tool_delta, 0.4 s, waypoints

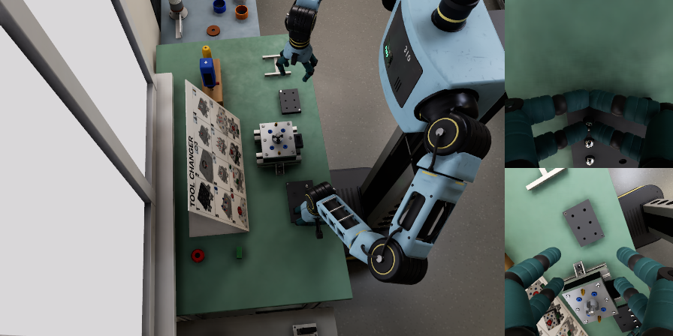R 116 1059 820, 0 100 0, 94 0 -34, 56, tips 19 -36 131, 19 36 131, -19 36 131, -19 -36 131. L 162 1258 381, 0 100 1, -100 0 -5, 0, tips 19 6 108, 19 -6 108, -19 -9 109, -19 9 109. Base. Camera 2106, -2 91 41, 100 2 0

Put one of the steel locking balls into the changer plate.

R500500500500500500501i500500500m500500500r500500500 L489504451t500498499i500505497m500507495r500494495 B500500500
